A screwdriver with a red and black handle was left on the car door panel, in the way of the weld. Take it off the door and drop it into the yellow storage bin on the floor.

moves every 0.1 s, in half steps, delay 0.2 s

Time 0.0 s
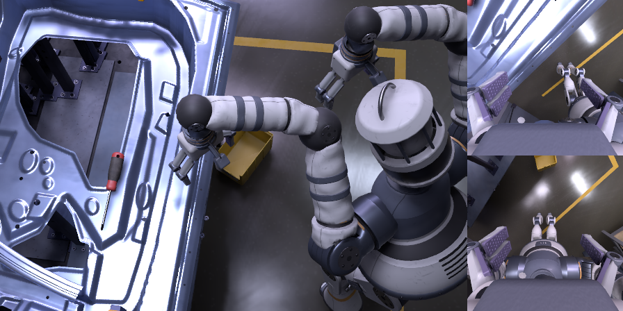C566 R556782415500600500579500561120e615754429 L477793376501600501579498562120e537764379

hold
L496502499498502501500
L482512497493506498500
L459526495488516495500e466500491
L432544497482528495500e447500482
L410556499479540498500e430502475
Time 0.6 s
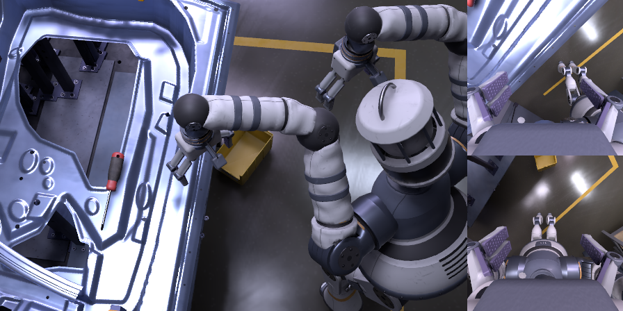C566 R556782414500600500579500561120e615754428 L475794375502600498580499560120e536764380

L392568509482550501500e416512471
L379566521487558506500e410516462
L372562534498560513500e410522456
L371548542508558521500e417524452
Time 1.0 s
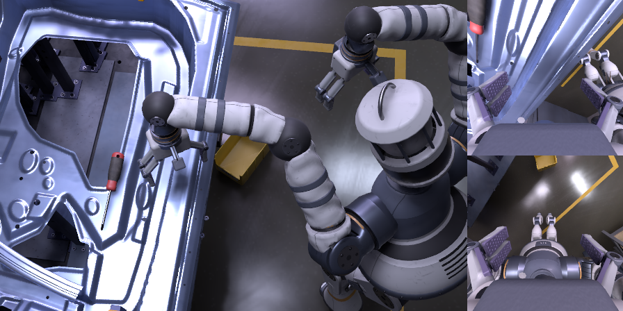C566 R556782415500600500579500561120e615754429 L455806376502599484594504533120e521765375

L378530544518552526500e428526453
L389508539524542531500e442520452
L408500529521530529500e457520461
L428488519518520524500e470512469
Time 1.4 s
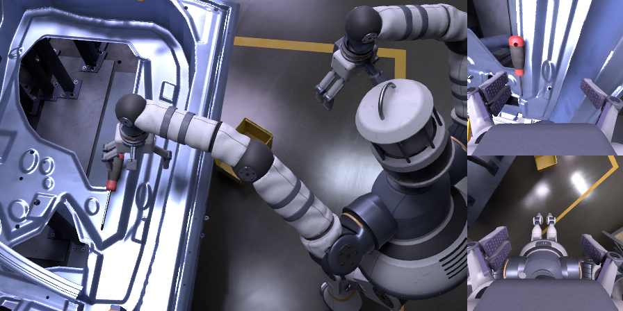C566 R556782415500600500579500561120e615753428 L431814383484598491599515496120e503771365

L457484511513510515500
hold
L495502504
hold
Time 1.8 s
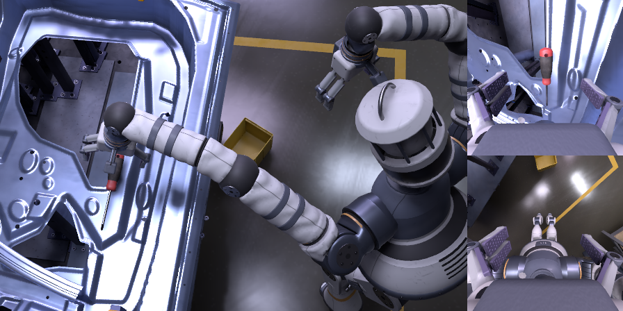C566 R556782414500600500579500561120e615753428 L419813386472596504595528486120e495775359

hold
L500498500501500502500
L500500500501500502460
L496516499500500500460
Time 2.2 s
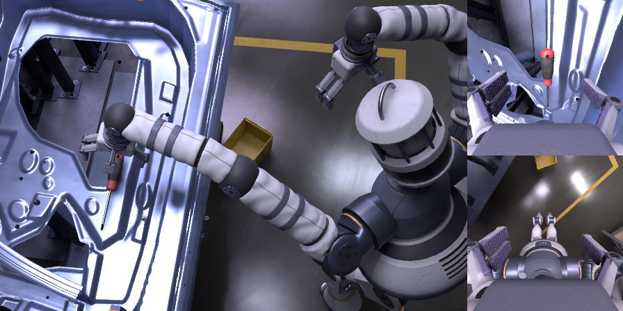C566 R556782414500600500579500561120e615754429 L418813386471596504595529487120e495775359

L489544497498502499460
L483564499497502497500
L482568501499500498460
L485558500500500500473
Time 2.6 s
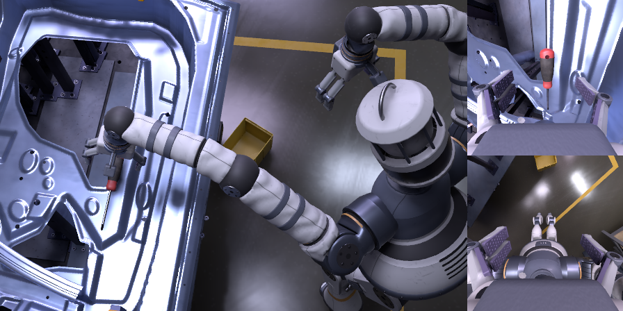C566 R556782414500600500579500561120e615754429 L417819386471596503595529485095e495775359

L491546498
L496528499
L498514501
hold
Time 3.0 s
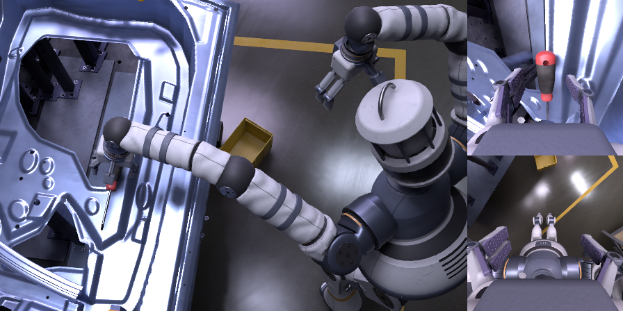C566 R556782414500600500579500561120e615754429 L414830386472596503595528485069e493779360

L500498500
hold
hold
L500500500500500500460
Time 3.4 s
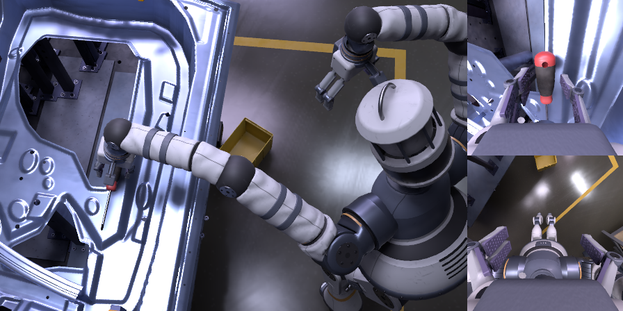C566 R556782415500600500579500561120e615754429 L414831386472596503595528485056e493779360

L500500500500500500460
L500500500500500500460
hold
L500500500500500500460
L500500500500500500468
hold
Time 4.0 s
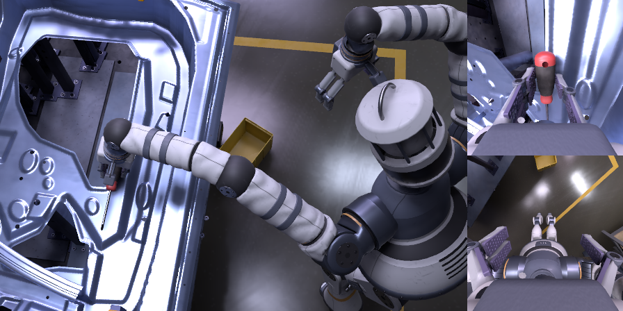C566 R556782415500600500579500561120e615754429 L414831386472596503595528485031e493779360

R506508507 L505486503
R513522515 L512466507501498498500
R523540529 L529442521505496496500
R532556537e538524558 L547430538508496493500
R536562544e538534566 L564428554512494492500
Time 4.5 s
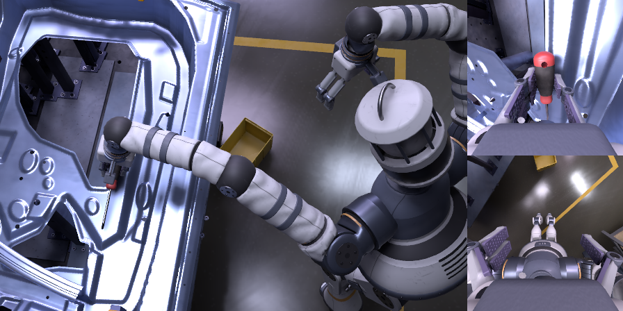C566 R557784416500600500579500561120e617754430 L415828387472596504595528486031e494778360

R536562546e543534560 L574436568514492490500
R536558546e545530547 L578444573515492487500
R538556543e545528541 L578450573517492487500
R538560545e545532539 L578458575519492486500
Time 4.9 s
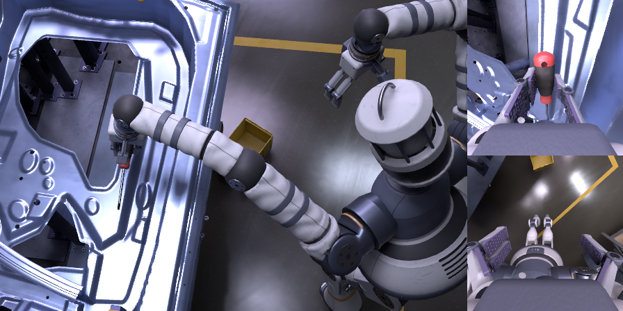C566 R564796424500600500579500561120e625760442 L427814397476597510597524492031e499772362

R538560545e546532536 L582456574519490488500
R538564545e546536534 L582460574519490486500
R539564547e545538531 L581462576521490486500
R536562546e541540527 L579470577521490486500
